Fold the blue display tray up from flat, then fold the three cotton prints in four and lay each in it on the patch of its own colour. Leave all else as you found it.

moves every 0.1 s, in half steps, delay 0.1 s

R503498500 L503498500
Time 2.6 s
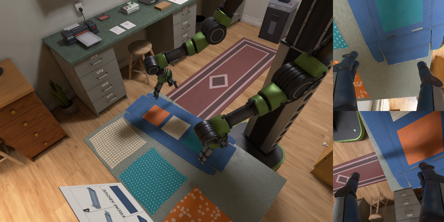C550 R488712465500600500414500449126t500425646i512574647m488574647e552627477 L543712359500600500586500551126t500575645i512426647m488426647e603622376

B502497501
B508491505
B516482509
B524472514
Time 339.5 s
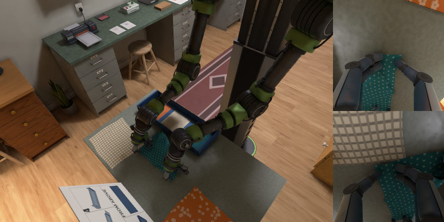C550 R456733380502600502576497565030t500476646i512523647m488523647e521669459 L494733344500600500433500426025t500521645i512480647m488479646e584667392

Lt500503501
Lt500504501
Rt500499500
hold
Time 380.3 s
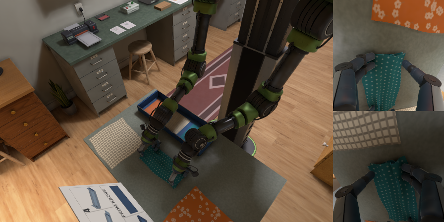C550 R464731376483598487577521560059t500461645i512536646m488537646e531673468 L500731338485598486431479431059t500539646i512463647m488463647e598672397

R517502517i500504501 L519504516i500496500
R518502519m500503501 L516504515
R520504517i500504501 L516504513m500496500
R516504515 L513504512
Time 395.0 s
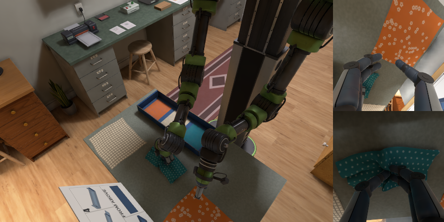C550 R485729362504600496571494430000t500495646i512510647m488509647e523656432 L522705315492598484457482412029t500524646i512478646m488477646e600672392

R504464507484500482500
R502468506482500479500
R502472506479500478500
R501470504479500478500
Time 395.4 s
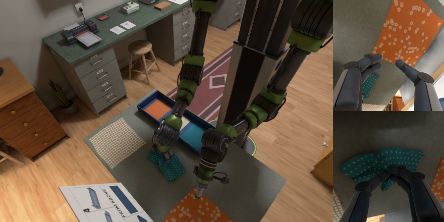C550 R486723362514598486570480431000t500495646i512510647m488509647e522659438 L522705315492598484457482412029t500524646i512478646m488477646e600672392

R502472506479500478500
R502470506479500478500
R502474506479500478500
R501480504484500485500
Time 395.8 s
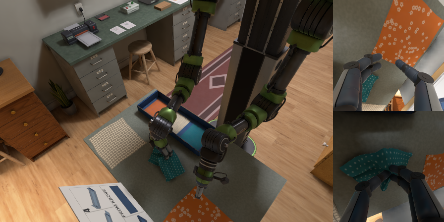C550 R486718362527593474566463435000t500495646i512510647m488509647e521662443 L522705315492598484457482412029t500524646i512478646m488477646e600672392

hold
hold
hold
hold
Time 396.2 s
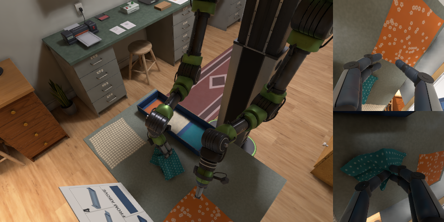C550 R486717362529591472565459436000t500495646i512510647m488509647e521662444 L522705315492598484457482412029t500524646i512478646m488477646e600672392

R501498502
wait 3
R501490502e497488497 L501490502e496490498
R501474502e497474497 L501474502e496474498
R501454502e497458497 L501454502e496458498
R503438503e497448497 L500438503e495448497
R503432503e497444497 L500432503e495444497
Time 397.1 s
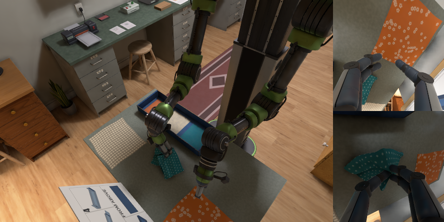C550 R486713362529591472565459436000t500495646i512510647m488509647e521657444 L522701315492598484457482412029t500524646i512478646m488477646e600667392

R503436503e497442497 L500436503e495442497
R501440502e497440497 L501440502e496442498
R501442502e497440497 L501442502e497442497
R500444503e497440497 L501444502e499442498
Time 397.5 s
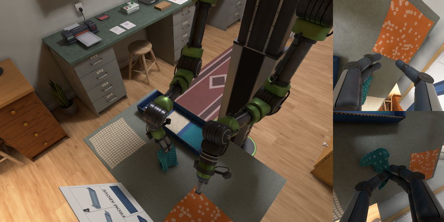C550 R486703362529591472565459436000t500495646i512510647m488509647e521648444 L522691315492598484457482412029t500524646i512478646m488477646e600658392

R500454503e497440497 L501454502e500442500
hold
hold
hold
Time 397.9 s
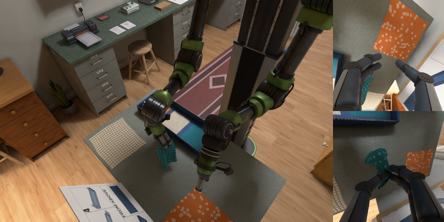C550 R486696362529591472565459436000t500495646i512510647m488509647e521641444 L522684315492598484457482412029t500524646i512478646m488477646e600651392

L501496502
hold
hold
hold
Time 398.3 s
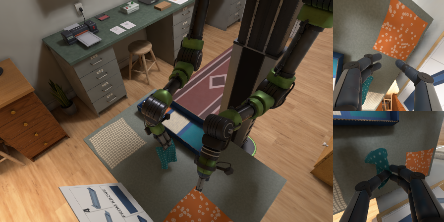C550 R486696362529591472565459436000t500495646i512510647m488509647e521641444 L522684315492598484457482412029t500524646i512478646m488477646e600651392

hold
hold
hold
R501498502
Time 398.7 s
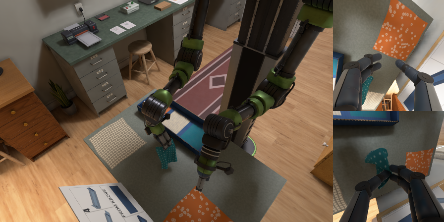C550 R486696362529591472565459436000t500495646i512510647m488509647e521641444 L522684315492598484457482412029t500524646i512478646m488477646e600651392

hold
hold
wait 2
R531498503497500497500
R561498501494500492500
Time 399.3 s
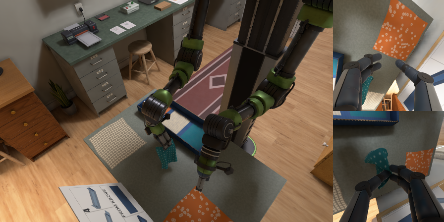C550 R487696362529591471565459436000t500495646i512510647m488509647e521641444 L522684315492598484457482412029t500524646i512478646m488477646e600651392

R585498501489500491500
R594496499489500491500
R595496501489500491500
R597498499490500488500
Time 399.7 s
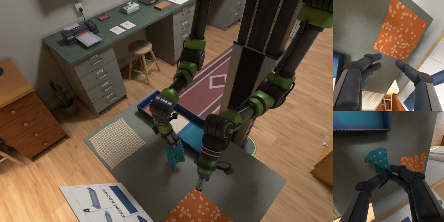C550 R501696362533588467563453438000t500495646i512510647m488509647e527645449 L522684315492598484457482412029t500524646i512478646m488477646e600651392

R595498501490500488500
R595498501490498488500
R594500509490498488500
R592500519487500488500
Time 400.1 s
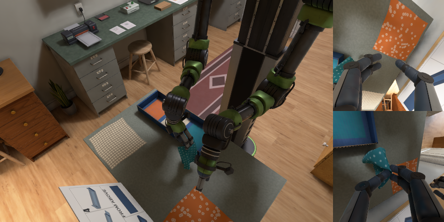C550 R514696361538584462560446441000t500495646i512510647m488509647e532648454 L522684315492598484457482412029t500524646i512478646m488477646e600651392

R591504530487500488500
R589504537487500488500
R587506541488500486500
R586506542488500486500
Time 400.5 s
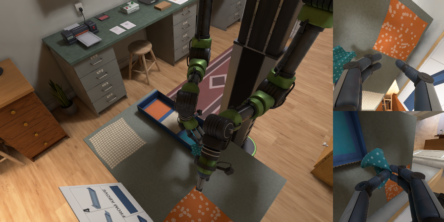C550 R529696365543579457557439445000t500495646i512510647m488508647e537651464 L522684315492598484457482412029t500524646i512478646m488477646e600651392

R586508542488500486500
R583514542488500486500
R573528546491500489500
R559542547494500492500
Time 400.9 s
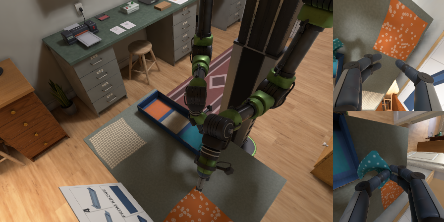C550 R544699372549572452551431449000t500495646i512510647m488508647e540653475 L522684315492598484457482412029t500524646i512478646m488477646e600651392

R529544544
R502536540497500497500
R483526533
R475522532
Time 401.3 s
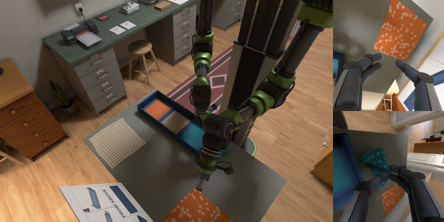C550 R547704378550571450550429450000t500495646i512510647m488508647e542654483 L522684315492598484457482412029t500524646i512478646m488477646e600651392

R471520530
R472520532
R471520530
R473518530
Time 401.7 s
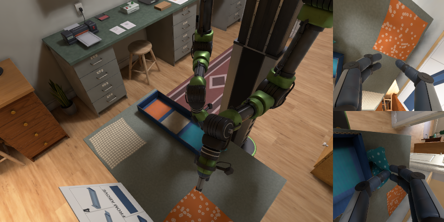C550 R542708382551570450550429450000t500495646i512510647m488508647e542654486 L522684315492598484457482412029t500524646i512478646m488477646e600651392

R471520530
R472518532
R471518530
R473518530
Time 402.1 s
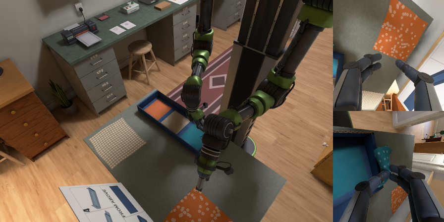C550 R538711387551570450550429450000t500495646i512510647m488508647e543654489 L522684315492598484457482412029t500524646i512478646m488477646e600651392

R472520529
R472522529
R474524528
R475526529
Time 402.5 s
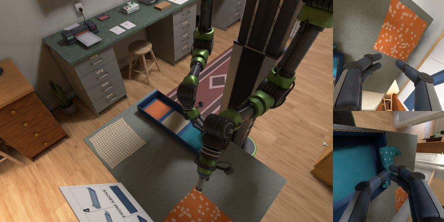C550 R533714392551570450550429450000t500495646i512510647m488508647e544654491 L522684315492598484457482412029t500524646i512478646m488477646e600651392

R475526529
R475526529
R474526528
R477524525
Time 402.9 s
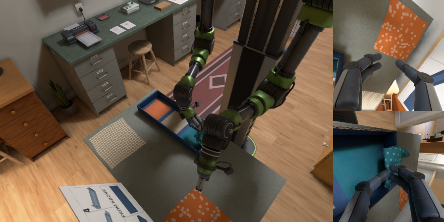C550 R529719396551570450550429450000t500495646i512510647m488508647e545654493 L522684315492598484457482412029t500524646i512478646m488477646e600651392

R483516517
R491508511
hold
R500500503
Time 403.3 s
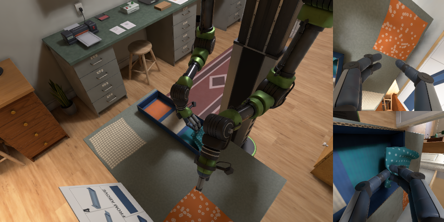C550 R526721398551570450550429450000t500495646i512510647m488508647e546654493 L522684315492598484457482412029t500524646i512478646m488477646e600651392

hold
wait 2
R498502507498498501500
R496506514498496501500
R493510519500494500500
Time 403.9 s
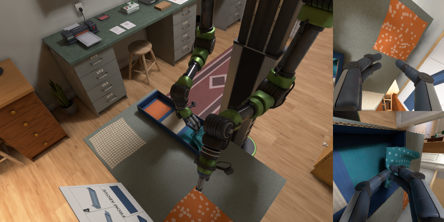C550 R526722399551570450550429451000t500495646i512510647m488508647e546654494 L522684315492598484457482412029t500524646i512478646m488477646e600651392

R491512521501492502500
R491512521501492502500
R491512521501492502500
R490512522500492500500
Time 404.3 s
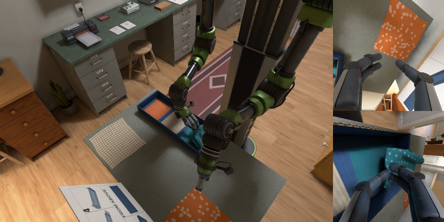C550 R524724402552571453553429453000t500495646i512510647m488508647e546654494 L522684315492598484457482412029t500524646i512478646m488477646e600651392

R490514519500492500500
R489514518498492501500
R487514516498490501500
R486514514500490500500
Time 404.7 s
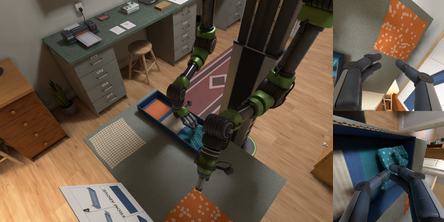C550 R522726405555571455555429456000t500495646i512510647m488508647e547654494 L522684315492598484457482412029t500524646i512478646m488477646e600651392

R486514514500490500500
R488514513500490500500
R486512512500490500500
R488508508501488502500
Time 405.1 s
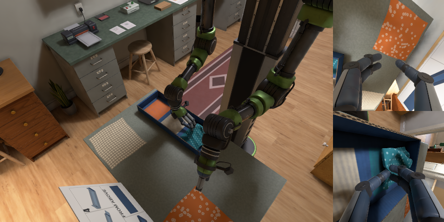C550 R520728407557571458557429458000t500495646i512510647m488508647e546654492 L522684315492598484457482412029t500524646i512478646m488477646e600651392

R490506506501488502500
R491504505501488502500
R491504505500488500500
R491504505500486500500
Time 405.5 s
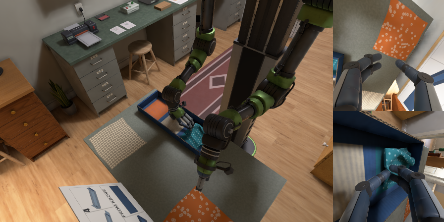C550 R519729408559571462560430462000t500495646i512510647m488508647e545654490 L522684315492598484457482412029t500524646i512478646m488477646e600651392

R490504503498488501500
R494502502498490501500
hold
R500500503500498500500
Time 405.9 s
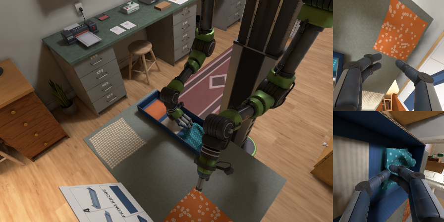C550 R517730408561571466562430466000t500495646i512510647m488508647e543654488 L522684315492598484457482412029t500524646i512478646m488477646e600651392

hold
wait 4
Rt500507496i500495498m500494497
R500496500502500499500t500498498i500501499m500501499
R500494500t500488500i500507500m500508500
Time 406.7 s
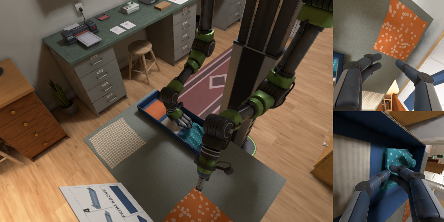C550 R517730409562571466562429466000t500494645i512510646m488509646e543654488 L522684315492598484457482412029t500524646i512478646m488477646e600651392

R498494501t500485500i500509500m500511500
R497494503
R494492505
R491492508t500498500m500502500
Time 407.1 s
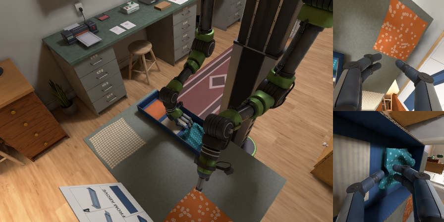C550 R516729409562571466562429466021t500480646i512518646m488518647e543654488 L522684315492598484457482412029t500524646i512478646m488477646e600651392

R485490510
R480484514501500502500
R473474518502500506500
R471466519505500509500
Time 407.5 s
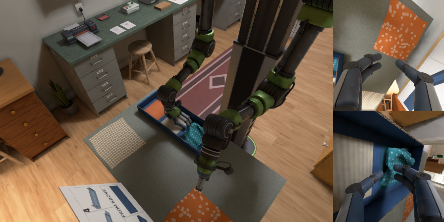C550 R513727411562571467563430465022t500480646i512519646m488519647e543654488 L522684315492598484457482412029t500524646i512478646m488477646e600651392

R473462520505500512500
R477458519506500513500
R480456520507500515500
R483454517509500516500
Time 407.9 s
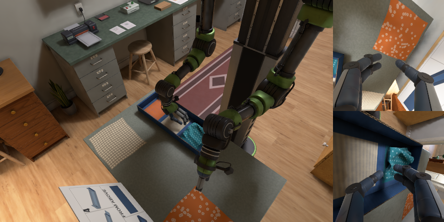C550 R509721414556577469567436463022t500480646i512519646m488519647e545654490 L522684315492598484457482412029t500524646i512478646m488477646e600651392

R485456516509500516500
R489468512508500512500
hold
hold
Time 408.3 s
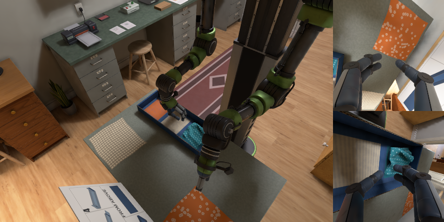C550 R507715416550582472572442460022t500480646i512519646m488519647e546654491 L522684315492598484457482412029t500524646i512478646m488477646e600651392

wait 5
R502500499
hold
hold
hold
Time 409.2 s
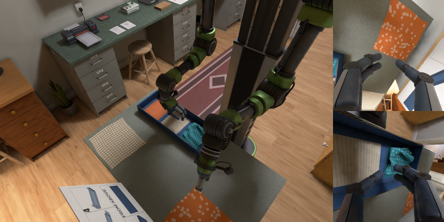C550 R506715416551582473572443460022t500480646i512519646m488519647e546654491 L522684315492598484457482412029t500524646i512478646m488477646e600651392

R512500487502502506500
R525500471506504510500
R536500459509506516500
R538502455510506518500
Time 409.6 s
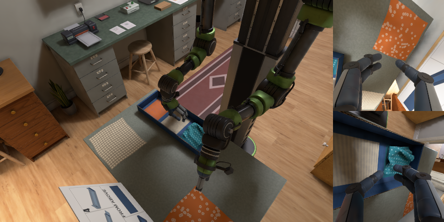C550 R509716412546585474573447458022t500480646i512519646m488519647e545654491 L522684315492598484457482412029t500524646i512478646m488477646e600651392

R538502452510506518500
R538502452510508518500
R539500451510508518500
R541502452510508518500
